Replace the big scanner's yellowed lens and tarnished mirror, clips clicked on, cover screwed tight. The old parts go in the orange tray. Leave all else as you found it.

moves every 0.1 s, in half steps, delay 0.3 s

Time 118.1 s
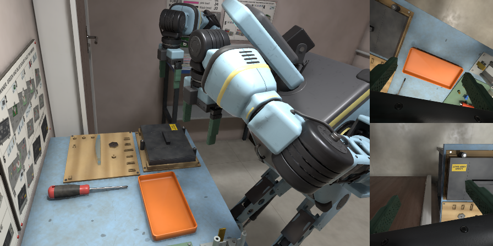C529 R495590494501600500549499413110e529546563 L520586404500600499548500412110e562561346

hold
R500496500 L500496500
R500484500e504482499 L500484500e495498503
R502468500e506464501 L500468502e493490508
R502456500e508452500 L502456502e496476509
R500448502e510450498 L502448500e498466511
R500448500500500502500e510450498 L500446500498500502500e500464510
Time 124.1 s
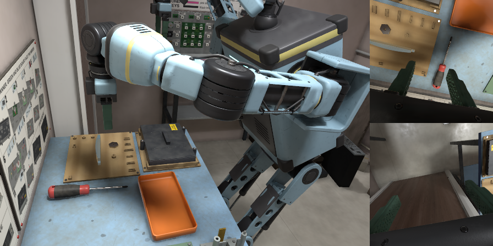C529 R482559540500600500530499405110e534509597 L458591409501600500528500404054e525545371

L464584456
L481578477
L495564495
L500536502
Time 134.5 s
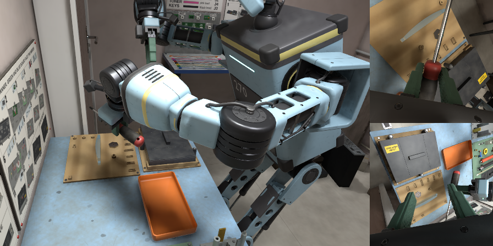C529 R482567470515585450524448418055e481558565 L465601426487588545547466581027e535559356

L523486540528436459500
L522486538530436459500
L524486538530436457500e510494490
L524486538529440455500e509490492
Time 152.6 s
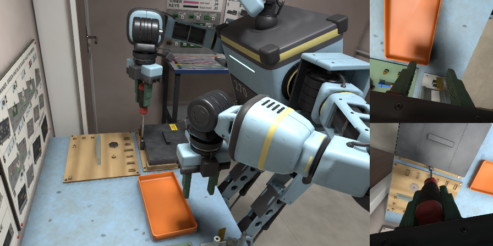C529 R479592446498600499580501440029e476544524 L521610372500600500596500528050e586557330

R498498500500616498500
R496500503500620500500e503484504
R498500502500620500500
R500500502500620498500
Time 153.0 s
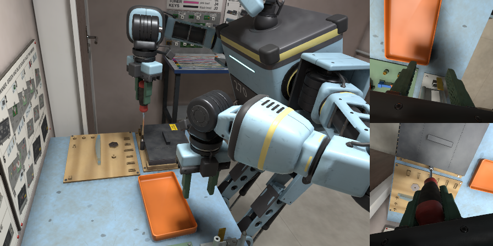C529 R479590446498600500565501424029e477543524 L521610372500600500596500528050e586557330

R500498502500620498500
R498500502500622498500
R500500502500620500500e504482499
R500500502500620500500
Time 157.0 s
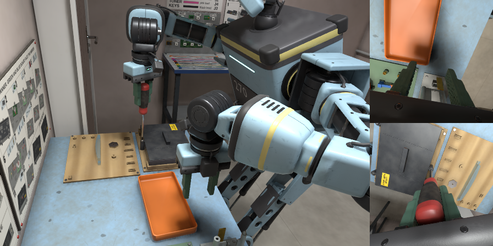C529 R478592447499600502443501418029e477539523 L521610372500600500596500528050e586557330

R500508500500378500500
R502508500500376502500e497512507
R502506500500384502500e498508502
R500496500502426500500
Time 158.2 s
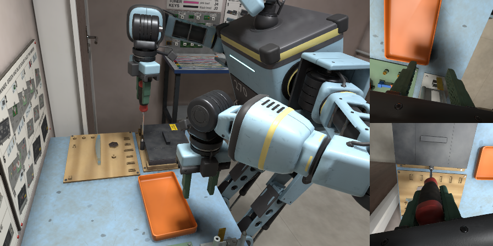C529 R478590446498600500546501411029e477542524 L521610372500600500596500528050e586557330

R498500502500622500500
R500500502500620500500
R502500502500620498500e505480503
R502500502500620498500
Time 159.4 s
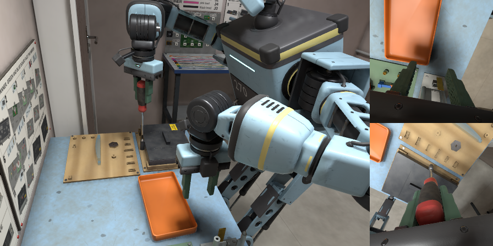C529 R479590447502600501420500560029e479532524 L521610372500600500596500528050e586557330

R502500498500620500500
R502510498500620498500
R500518498500612498500
R500514498500570498500
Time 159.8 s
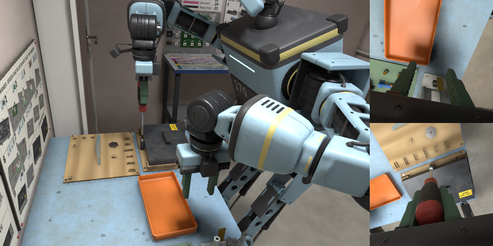C529 R479590447502600499496501600029e481527525 L521610372500600500596500528050e586557330

R500506498500526500500
R500506500500504500500
hold
R500506500500492500500
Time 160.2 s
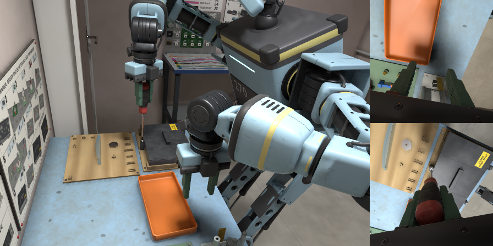C529 R479592447501600498565501576029e483523524 L521610372500600500596500528050e586557330

R500506500500450500500
R500506502500404500500e492518502
R498506502500382500500
R498506502500378502500
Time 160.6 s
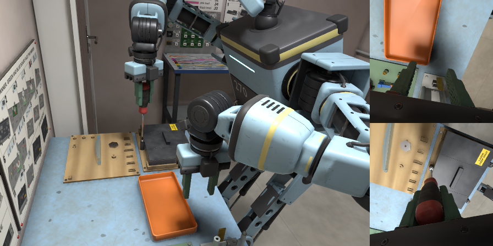C529 R479592447500600498565501576029e483523524 L521610372500600500596500528050e586557330

R498506502500378502500
R496506503500378500500
R496506503500376500500
R496506503500376502500e494518501
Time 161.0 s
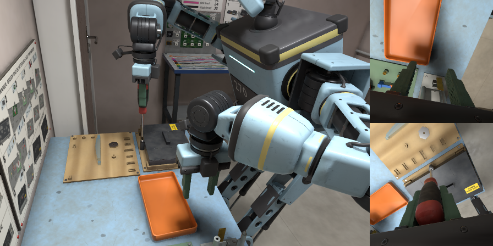C529 R479592447502600500493500600029e481527524 L521610372500600500596500528050e586557330

R496506501500376502500
R496508501500376502500
R496508501500378502500
R496508499500376500500
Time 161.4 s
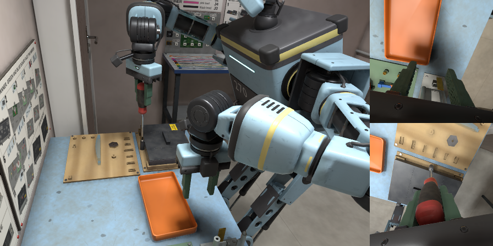C529 R479592447501600501418500557029e479532524 L521610372500600500596500528050e586557330

R496508499500376500500e496518499
R498508498500376502500e496514503
R500508498500376502500e496514503
R500508498500378500500e496518499
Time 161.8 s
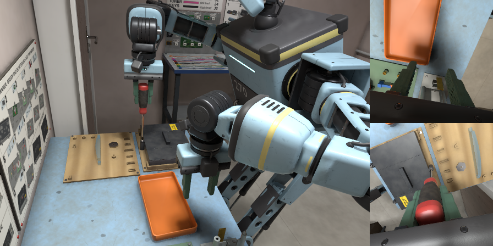C529 R478592447500600502404501472029e478537524 L521610372500600500596500528050e586557330

R500508498500376500500e496518501
R500508498500376500500e496518501
R500508498500378500500e496516503
R502508500500378500500
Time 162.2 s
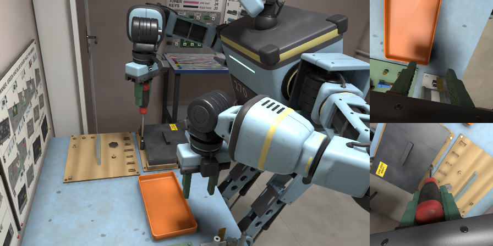C529 R478592447498600502462501408029e478539524 L521610372500600500596500528050e586558330

R502508500500376502500
R502506500500384500500
R500496500500426500500
R500488500500478500500
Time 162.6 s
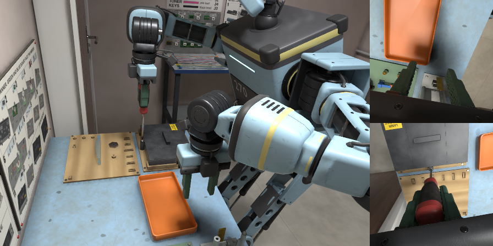C529 R478592446498600500548501412029e477541524 L521610372500600500596500528050e586557330

R500486500500544500500
R498492500500594498500e504482497
R498498502500616498500e504480499
R498500502500620498500
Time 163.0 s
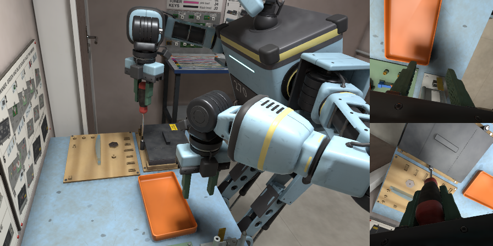C529 R479591446498600499586501449029e477543524 L520610372500600500596500528050e586557330

R498500502500620498500
R498500502500622498500
R500500502500620498500
R500500502500620498500e504482499
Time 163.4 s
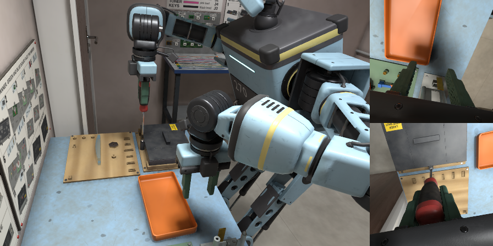C529 R478590446498600500525501403029e477539524 L521610372500600500596500528050e586557330

R500500502500622498500
R500498502500620498500
R502498502500620498500
R502500502500620498500e506478501
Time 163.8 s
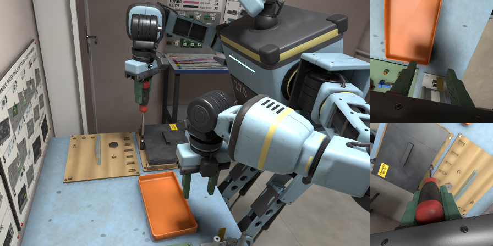C529 R478590447499600502440501420029e478537524 L521610372500600500596500528050e586558330

R502500502500620500500
R502498500500622500500
R502502500500620498500
R502498500500620498500
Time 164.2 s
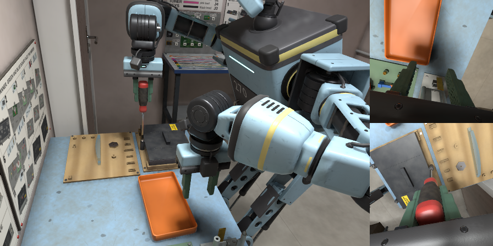C529 R479590447501600502400501496029e479533524 L521610372500600500596500528050e586557330

R502498500500620498500e508478498
R504498499500622498500
R504500497500622498500
R502502498500620498500e512472498
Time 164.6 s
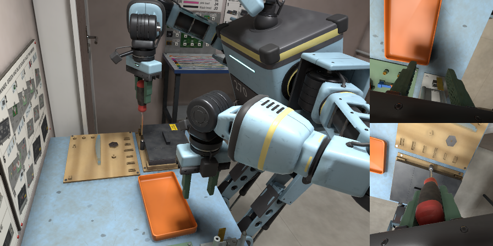C529 R479590447501600501434501575029e480529525 L521610372500600500596500528050e586557330

R500510498500620498500
R499516496500612498500
R500514498500570498500
R500506500500526500500
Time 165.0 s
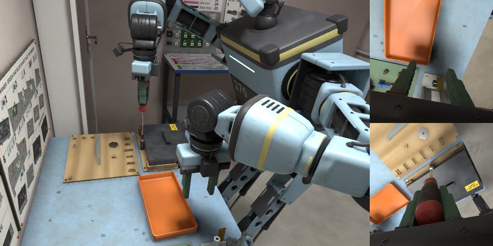C529 R479590447501600499519501598029e482524525 L521610372500600500596500528050e586557330

R500506500
hold
R500506500500490500500
R500506502500448500500
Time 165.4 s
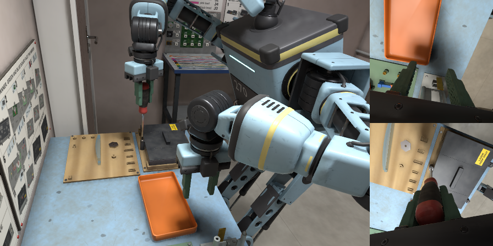C529 R479592447500600498567501575029e484521524 L521610372500600500596500528050e586557330

R498506502500404500500
R498506502500382500500e487528507
R498506502500378502500
R498506502500378502500
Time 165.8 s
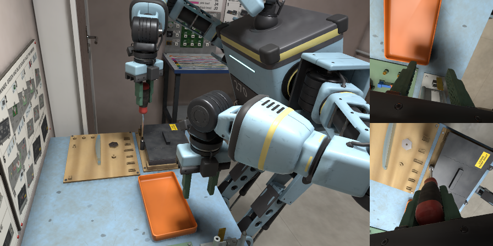C529 R479592447500600499555501584029e483522524 L521610372500600500596500528050e586557330

R496506503500376500500
R495506503500376500500e491526504
R496508503500376500500
R496508501500376502500
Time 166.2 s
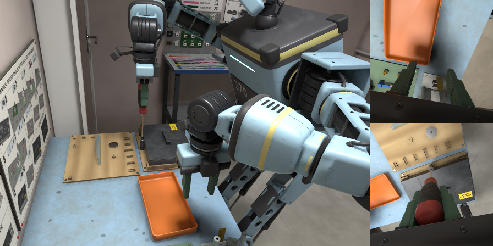C529 R479592447501600500472500596029e481528524 L521610372500600500596500528050e586557330

R496508501500376502500
R496508501500376500500e494520501
R496508501500378500500e496516499
R498508498500376500500e496518499
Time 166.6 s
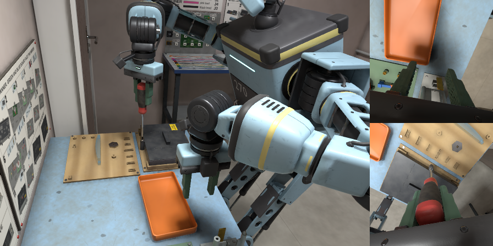C529 R479592447501600502407500538029e479532524 L521610372500600500596500528050e586557330

R498508498500378502500e496518499
R498508498500378502500e496518499
R498508498500376500500e495522503
R500508498500378500500e495522503
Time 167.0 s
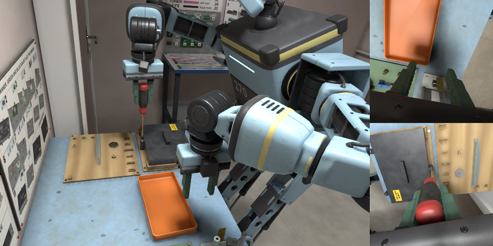C529 R478592447500600502413501451029e478536524 L521610373500600500596500528050e586557330

R500508498500378500500e496516501
R500508500500378500500
R502508500500376502500
R502508500500376502500
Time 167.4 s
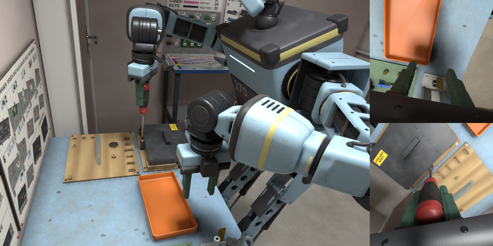C529 R478592446498600501484501401029e478539524 L521610372500600500596500528050e586557330

R500506500502384500500
R500498500502426500500
R500488502500478500500
R498486502500542500500e504480499
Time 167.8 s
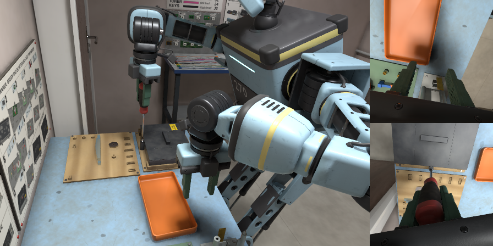C529 R479592446497600499566501425029e477542524 L521610372500600500596500528050e586557330

R498492502500594498500
R498498500500616498500
R496500501500618498500
R498500502500620498500
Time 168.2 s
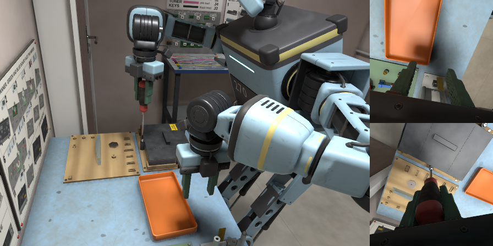C529 R478590446498600499579501438029e477541524 L521610372500600500596500528050e586557330

R500500502500620498500e504484497
R500500502500622498500
R500498502500620498500
R498498502500618500500
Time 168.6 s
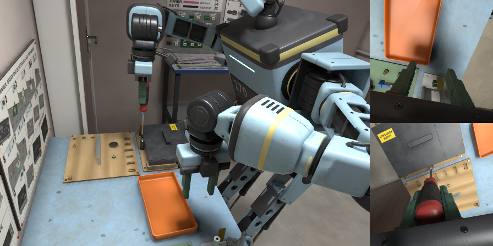C529 R478590446498600501504501400029e478539524 L521610372500600500596500528050e586557330

R500500502500620498500e504480501
R502500502500620498500
R502498502500622498500
R502502502500620498500
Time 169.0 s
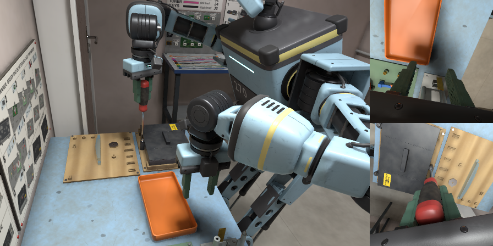C529 R478590447499600502424501435029e478536524 L521610372500600500596500528050e586558330

R502500502500618498500e507478503
R502498500500620498500
R502498500500622498500
R504500499502622498500
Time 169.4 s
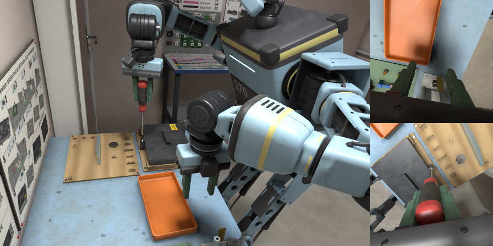C529 R478590447501600501402501519029e479532524 L521610372500600500596500528050e586557330

R504500497502620498500e512472498
R502498498500620500500
R502500498500620500500
R502510498500622498500
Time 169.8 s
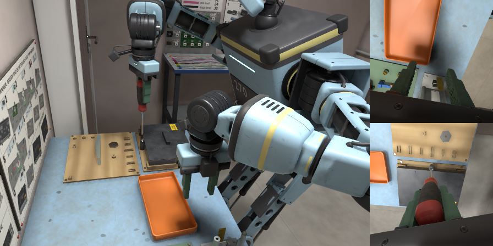C529 R479590447502600500453501588029e481527525 L521610372500600500596500528050e586557330

R499520496500612498500
R500514498500572498500
R500506500500526500500
R500506500
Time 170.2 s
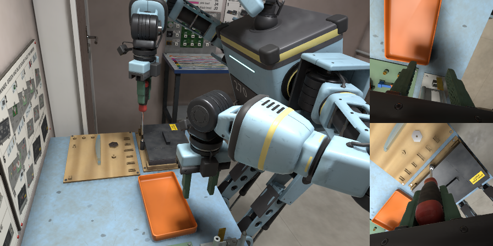C529 R479591447501600498539501592029e483521524 L521610372500600500596500528050e586557330

hold
R500506500500490498500
R500506502500448500500e495510503
R498508502500404500500
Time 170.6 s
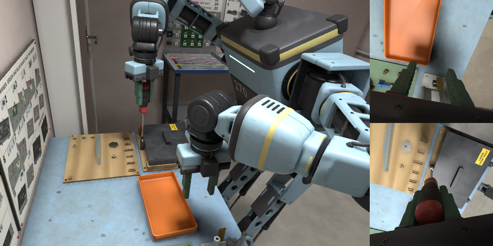C529 R479592447500600498567501574029e484520523 L521610372500600500596500528050e586557330

R498508502500382500500
R499508504500378500500
R497508505500378502500
R496508503500378502500e490526500
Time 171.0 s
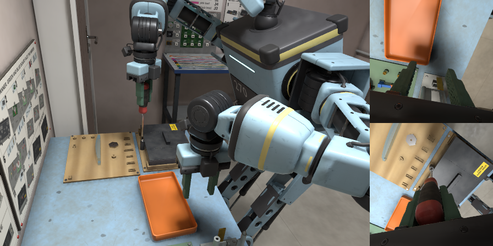C529 R479592447501600499537501593029e483522524 L521610372500600500596500528050e586557330

R496508503500378502500e492522500
R496508503500376502500e491524498
R496508501500376502500e492524500
R494508501500378500500
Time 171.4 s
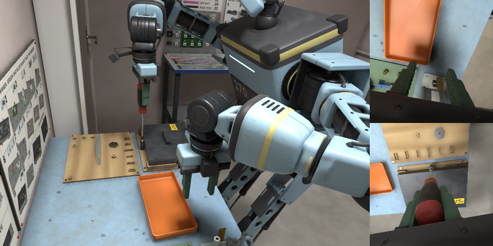C529 R479592447502600500451501587029e481528524 L521610372500600500596500528050e586557330

R496508501500376502500
R496508499500376502500
R496508499500376502500
R496508499500378502500e496516499
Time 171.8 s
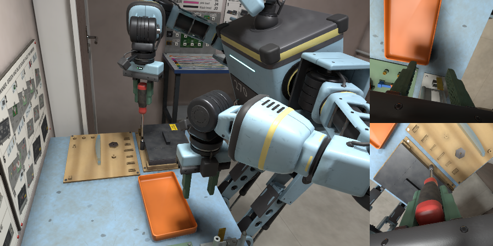C529 R479592447501600502401501516029e479532524 L521610372500600500596500528050e586557330

R498508498500378502500e496514503
R498508498500378502500e496516501
R498508498500376500500e496518499
R498508498500378500500e495522503
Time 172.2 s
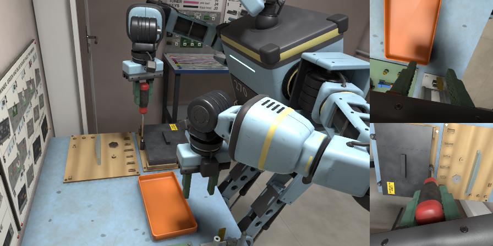C529 R478592447499600502426501433029e478536524 L521610372500600500596500528050e586557330

R500508500500376502500e495520505
R502508500500376502500e495520505
R500508500500378502500e496514503
R500506500502384500500
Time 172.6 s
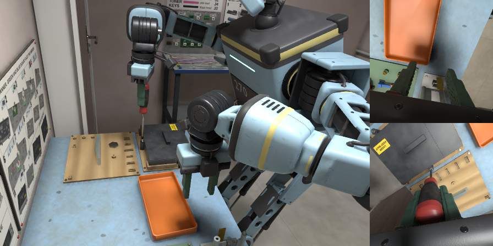C529 R478591446498600501505501400029e478539524 L521610372500600500596500528050e586557330

R500498500502428500500
R500488502500480500500
R498486502500542500500
R498492502500592498500
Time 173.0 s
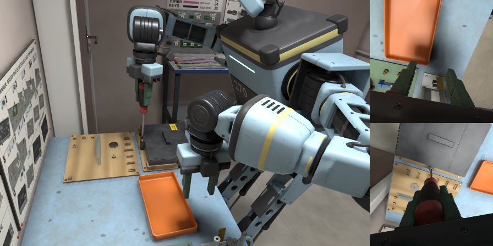C529 R479591446498600499580501440029e477541524 L521610372500600500596500528050e586557330

R498498500500616498500
R498500500500622498500e505480495
R498500502500620498500
R498498502500620498500
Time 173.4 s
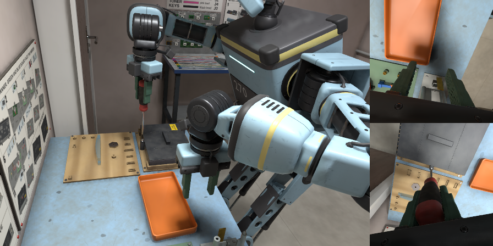C529 R478590446498600500565501424029e477540524 L521610372500600500596500528050e586557330

R498502502500620498500
R500500502500620498500
R500500502500622498500e504480499
R500498502500620498500
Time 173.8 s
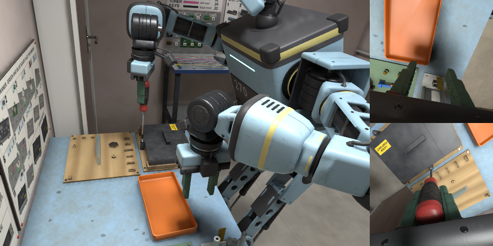C529 R478590447499600501481501402029e478537524 L521610372500600500596500528050e586557330

R502498502500618500500
R502498502500620500500
R502500502500622498500e506480501
R502500500500622498500
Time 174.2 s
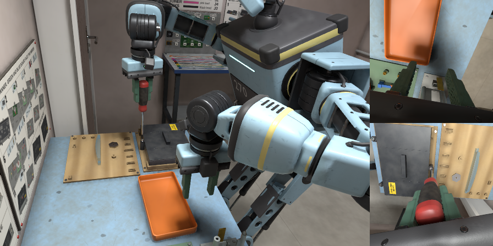C529 R478590447500600502412501453029e479533524 L521610372500600500596500528050e586557330

R502500500500620498500
R504498499500620498500e511472502
R504500499500620498500
R502498498500620498500
